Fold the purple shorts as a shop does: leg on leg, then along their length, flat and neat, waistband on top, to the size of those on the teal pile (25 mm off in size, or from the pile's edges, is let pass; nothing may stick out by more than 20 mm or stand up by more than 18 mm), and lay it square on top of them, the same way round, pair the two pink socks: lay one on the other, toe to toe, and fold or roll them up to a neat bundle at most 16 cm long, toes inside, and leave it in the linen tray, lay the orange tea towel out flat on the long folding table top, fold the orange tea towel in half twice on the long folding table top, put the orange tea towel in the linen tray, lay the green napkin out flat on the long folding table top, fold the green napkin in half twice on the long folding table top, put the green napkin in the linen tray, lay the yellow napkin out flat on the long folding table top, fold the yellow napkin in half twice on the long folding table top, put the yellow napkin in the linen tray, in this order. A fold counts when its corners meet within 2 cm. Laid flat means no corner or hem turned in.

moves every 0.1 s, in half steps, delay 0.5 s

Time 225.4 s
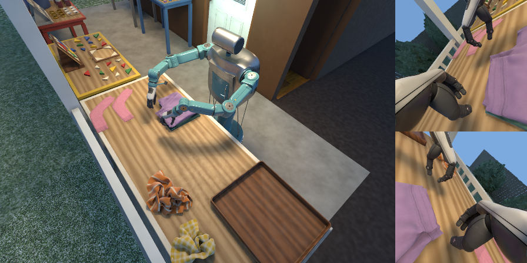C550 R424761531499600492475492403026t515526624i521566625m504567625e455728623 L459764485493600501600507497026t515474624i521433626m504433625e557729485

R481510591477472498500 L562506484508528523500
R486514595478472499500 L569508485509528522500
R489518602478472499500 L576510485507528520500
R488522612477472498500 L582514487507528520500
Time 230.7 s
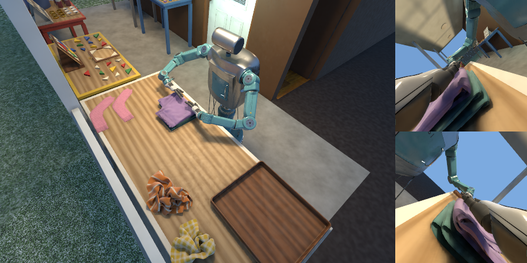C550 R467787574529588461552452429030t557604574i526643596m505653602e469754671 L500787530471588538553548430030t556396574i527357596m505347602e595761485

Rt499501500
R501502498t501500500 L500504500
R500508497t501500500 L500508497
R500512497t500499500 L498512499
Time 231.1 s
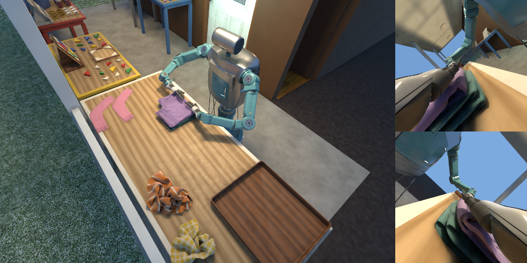C550 R468788574529588462553452430030t556603574i526643596m505653602e470754670 L500788531472588539552548430030t556396574i527357596m505347602e594761485

R501512498t499500500 L500512500
R502510501 L500512500
R502510501 L500512500
R500512500 L500512500
R501512498 L498512499
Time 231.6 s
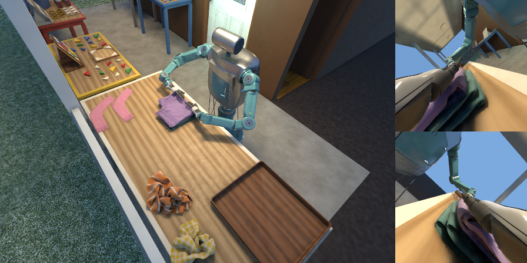C550 R468789573529588462553452430030t557604574i526643596m505653602e470755670 L500789531472588539553548430030t556396574i527357596m505347602e594761486

R501512498 L498512499
R500512500 L500512497
R500512500 L500512497
R501512498 L500512497
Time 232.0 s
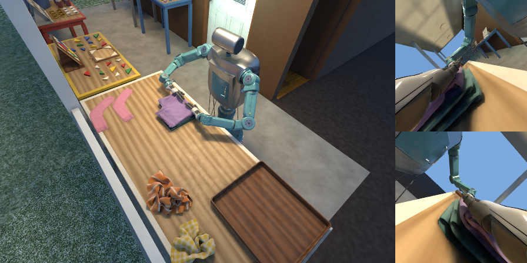C550 R468791573529588462553452430030t556604574i526643596m505653602e470755670 L500791531472588539553548430030t556396574i527357596m505347602e594763487

R501512498 L500512500i500500501
R500512500 L500512500
R500510500 L500512500
R500508500i501500501 Li500502502
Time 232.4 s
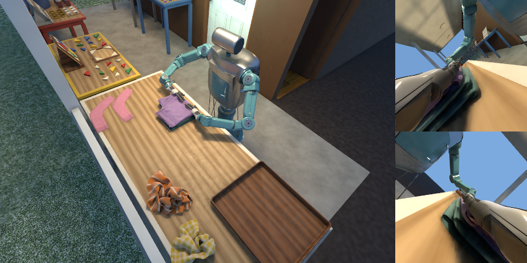C550 R468793573529588462553452430030t556604574i526643596m505653602e471757669 L500794530472588539553548430030t556396574i527356596m505347602e594763487

Ri501499502 Lt499500500i500501501
Li501502501
Ri500498503 Li501502502
Lt500500501
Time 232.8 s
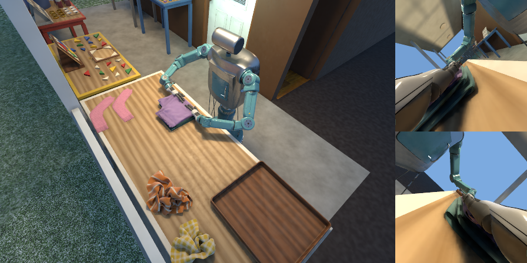C550 R468796573529588461553452430030t556604574i526644596m505653602e471758669 L500796530471588539553548430030t556396574i527355596m505347602e594764488

Ri500497503
R500506500i501499501 L500508500
R498508499i501498502
R498510499i501497503 L498510499t500501501
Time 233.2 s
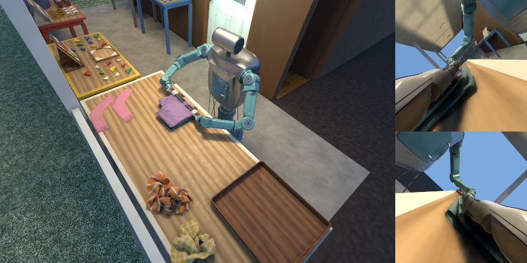C550 R468796573529588461553452430031t556604574i527645595m505653602e471758669 L500796530471588539553548430029t555396574i526356596m505347602e594764488

L498510499498500499500i501503503
R500510500i500496504 Lt499501502
L500510500i501503503
R499510502t499500501m499500501 Lm499500501
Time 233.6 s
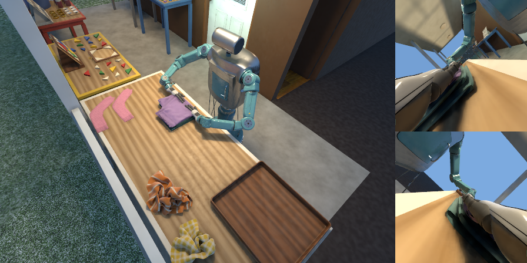C550 R468796573529587461553451430031t556604574i527645595m505653602e471758668 L500796530471588539553548430030t556396574i527356596m505347602e594764488

R499512502i500496505 L501512498
Li501502503
hold
Rt499500500i501494506 Lt501500500m500502501
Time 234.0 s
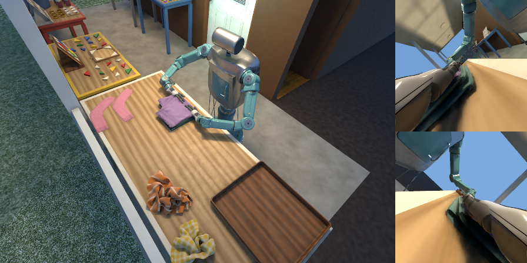C550 R468797573529587461552451430030t555604574i527644595m505653601e472758668 L500796530472588539553548430030t556396575i527356596m505346601e594764488

Ri501494507 Li500503504
Rt499500500i501494507m500498502
Rt499500500 Lt499500501
Rt498500500i501493507m500498501 Lt498500501i501502502
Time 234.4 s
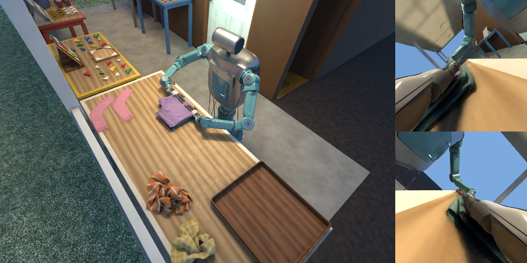C550 R468797573529587461552451430031t555604575i526645595m504655601e472758668 L500797530472588539553548430031t555396575i527356596m504346601e594765488

Rt497501500i501493507 Lt500500501
R500498500t496501500 L500500500t499500501m500501502
R499476502503500502500t498501500 L500478497i501504503
R496456502503502502500t497501500i501494507 L500458497497498500500t497499501
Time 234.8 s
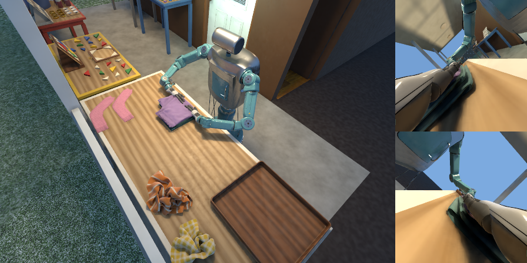C550 R468797573529587460552451430031t554604574i526645595m504654601e472758668 L500797530471587539553548430030t557396574i526356597m504347601e594765488

R494444505502504501500t499500500 L502444497499496502500
R484450511500506500500t502500500i500501499m500501500 L508450486500494503500i500499499m500499499
R468466519500510500500t504499500i500504495 L510466467502492501500t497499499i500497498
R450478527498512499500i499505495 L511480446502488501500i499497498
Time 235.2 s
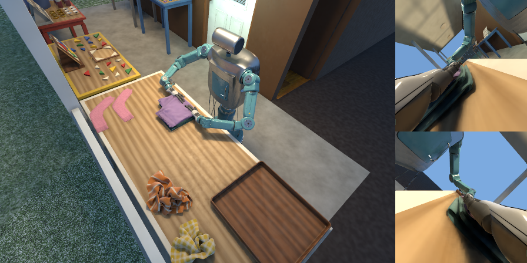C550 R468796573529587461552451430029t552605574i526643597m504653602e471758669 L500796530472588539553548430030t557397574i527356597m504347602e594764488

R432486537498514499500t503499500i499504496 L514486425502488501500t502500499
R423490539498514499500e496480512 L513490412502488501500t503501500
R420494540498512499500 L510494410502486501500
R422496534500512500500 L505498416502486501500
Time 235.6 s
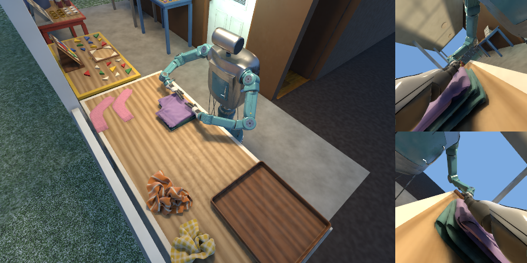C550 R466786575527588461550452428027t552605574i527639602m504653602e470753672 L501786528469588537555548432028t554396575i527359599m504347603e597760485

R426500525500512500500 L499500424502488501500
R428504513499512502500 L493502430500488500500e496488492
R427506507497512500500 L486504429500488500500
R425510503500512500500 L482510431500488500500
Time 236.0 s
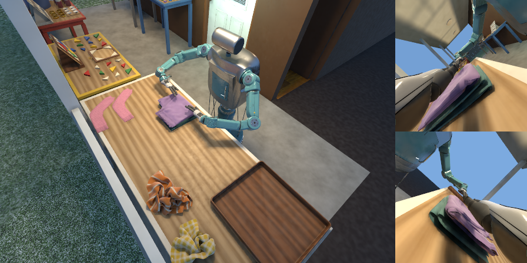C550 R452783582524587457542451424030t555604574i526644597m504654602e469749675 L503783512465587535560550438029t555396574i526357597m504347602e603757483

R423512499500514500500 L476516432502488501500
R430514497500512500500 L476516439500488503500
R446512495500508500500 L479512454499492502500
R468508496 L486508472498494499500
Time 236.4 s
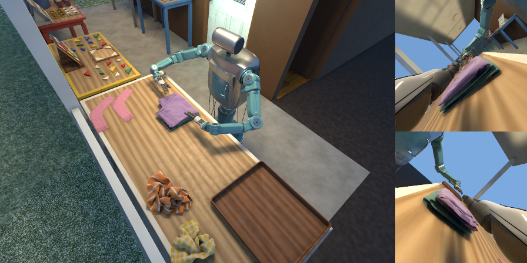C550 R436783587520586454536450421030t555604574i526644597m504654602e467749671 L502783496462586533566551444029t555396574i526357597m504347602e603755481

L494504488
hold
R500500500499502502500
hold
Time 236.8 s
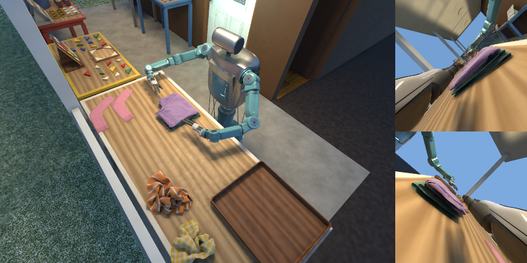C550 R421785587517586452528449419030t555604574i526644597m504654602e463750660 L498786482458585531569552450030t555396574i526357597m504347602e596756482

hold
L500500500
R500500500
hold
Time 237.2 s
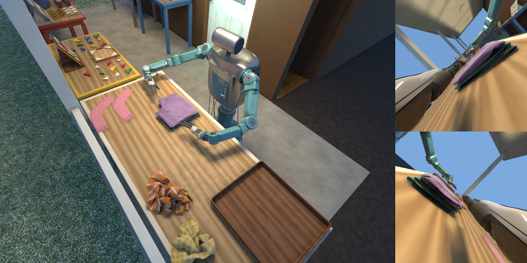C550 R418786586517586452528449419030t555604574i526644597m504654602e463749658 L496786480458586529570551451030t555396574i526357597m504347602e595756482

R497500500
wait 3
R504486508503508500500 L508484503500496500500
R508470516504518501500 L517468508500490497500
R512452527506528502500e523476595 L526450512496484495500
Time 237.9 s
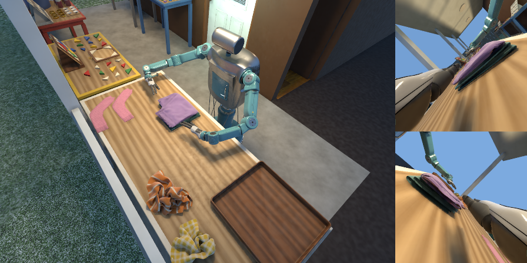C550 R417786586516586451528449419030t555604574i526644597m504654602e462749658 L496786480458586529570551451030t555396574i526357597m504347602e595756482

R516444532506534499500 L529442514496482495500
R518442533506536499500 L532442517498480493500e564454481
R518444533506536499500 L532446517498480493500
R518450533507536500500 L528450516498480493500
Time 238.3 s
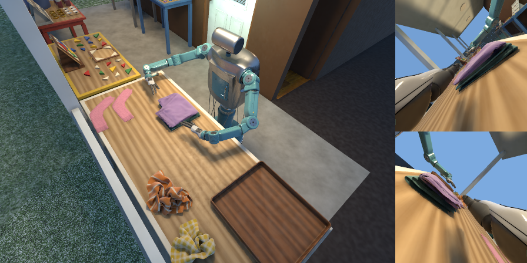C550 R418783588513587452523450416030t555604574i526644597m504654602e464749664 L498783480458586528572551453030t555396574i526357597m504347602e599755481

R516458535507536500500 L525456516499482494500
R515462534506536499500 L522460517499484494500
R512462534504536498500 L520466517499486494500
R510464533505536496500 L518468516499488494500
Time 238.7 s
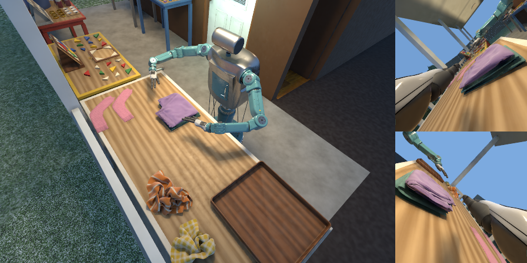C550 R421771595501589455500455411030t555604574i526644597m504654602e470738685 L504772483459589519581545463030t555396574i526357597m504347602e612746477

R509466534505536496500 L519468514499488494500
R508468533504536498500 L519468514499488494500
R508468533504538498500 L521470516499488494500
R509472532505536496500 L519472512499488494500
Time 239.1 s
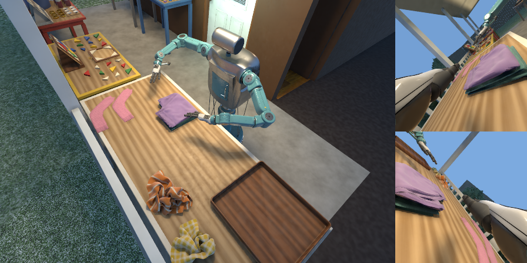C550 R424763602490591460476459412030t555604574i526644597m504654602e476717697 L509763487461591513587541472030t555396574i526357597m504347602e619738476

R508474529505536496500 L517474510499488494500
R504476531505536496500 L516478512499488494500
R503478532505536496500 L515480514498488493500
R502482534505538496500 L513486512498490493500
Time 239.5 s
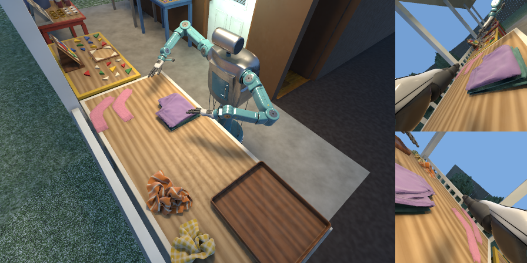C550 R425756610482593467452463420030t555604574i526644597m504654602e482690697 L514757490463593509590538480030t555396574i526357597m504347602e623732475

R502486534507536498500 L512488511499490494500
R501490526507528498500e518454446 L508494509501490496500
R501494516504520498500 L505496506500492497500
R500498507
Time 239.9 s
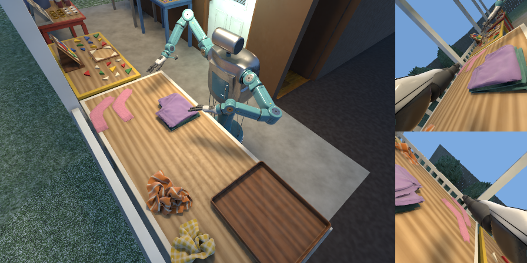C550 R426751616477594476432467434030t555604574i526644597m504654602e488665683 L517752492467594505593533488030t555396574i526357597m504347602e625729475

L502500501
R499500502
R499500502500500500500
hold
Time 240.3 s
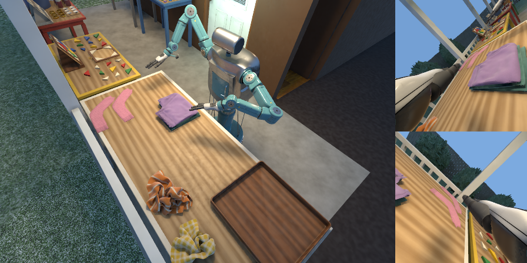C550 R426749622475595484419470449030t555604574i526644597m504654602e492655671 L519750494470595502595530495030t555396574i526357597m504347602e626727475

Lt503502501i500502502
Lt519519511i499509510m500507506
Lt522547530i497518517m500517515
Lt500575543i496526520m500533519
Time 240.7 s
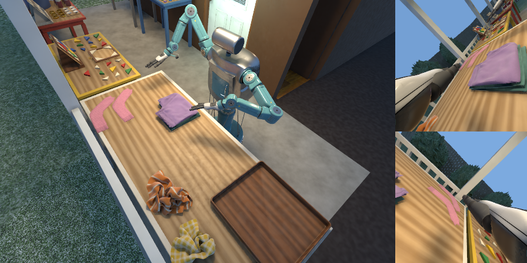C550 R426749623475596485418471450030t555604574i526644597m504654602e492654670 L519750494470595502595530495030t555396574i526357597m504347602e626727475

Lt456589540i496526517m500535516
Lt445571521i498520510m500525508
Lt455542504i499511505m500515503
Lt479520497
Lt491508498
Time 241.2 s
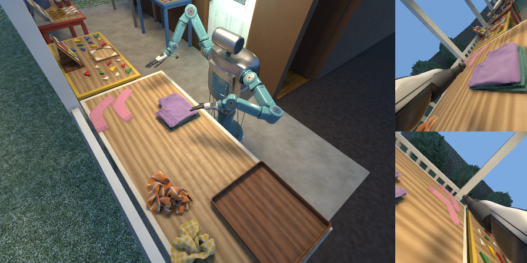C550 R426749622475596485418471450030t555604574i526644597m504654602e492654670 L519750494470595502595530495046t577425593i524370610m504359613e626727475

Lt496503499m500501500
Rt509494503i500496505m500498502
Rt522470518i498487513m500489510
Rt516441536i496472522m500473518
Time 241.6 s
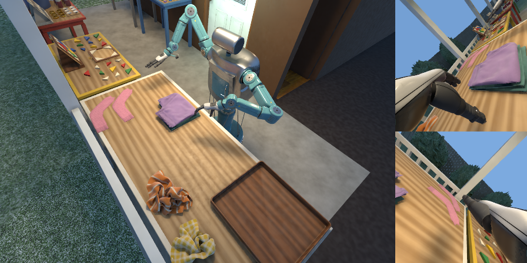C550 R426749622475596485418471450030t555604574i526644597m504654602e492654670 L519750494470595502595530495096t522507625i521393624m504392625e626727475

Rt484417545i496472520m500461519
Rt446414532m500470512
Rt445441514i498487506m500482505
Rt467467499m500491501
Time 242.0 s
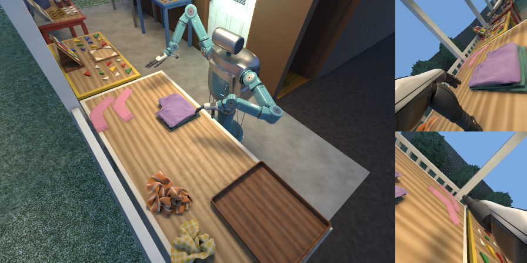C550 R426749622475596485418471450032t560600577i526642599m504652604e492654670 L519750494470595502595530495096t516512623i521394624m504394625e626727475

hold
Rt493495498
B500499502
B499494508
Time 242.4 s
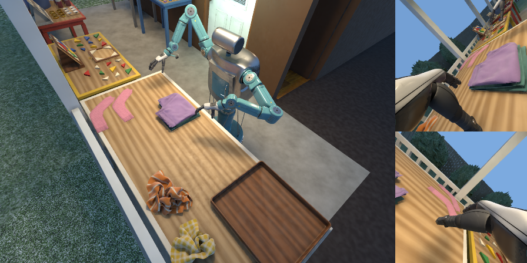C550 R426749622475596485418471450089t541508626i522612622m504613625e492654670 L519750494470595502595530495096t516512623i521394624m504394625e626727475

B497487518
B495478529
B494470540
B494463550
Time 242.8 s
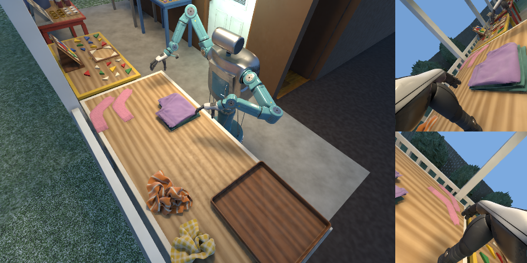C550 R426749622475596485418471450096t518488623i521606624m504606625e492654670 L519750494470595502595530495096t516512623i521394624m504394625e626727475

B493458558
B492453564
B492448570
B492445575
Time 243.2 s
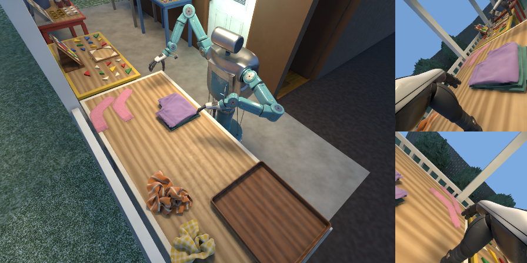C550 R423749618476596483422471445096t515488623i521606624m504606625e483654670 L524750496470595500595530501096t516512623i521394624m504394625e633727487

B491443578
B491442578
B491442578
B492444576
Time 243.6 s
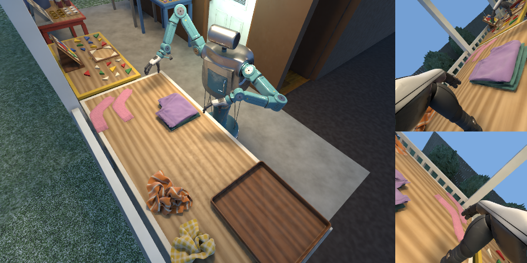C550 R414749606479596479433471432096t515488623i521606624m504606625e463654668 L536750504470595494594530518096t516512623i521394624m504394625e645727517

B492446573
B492450568
B493455562
B493461554
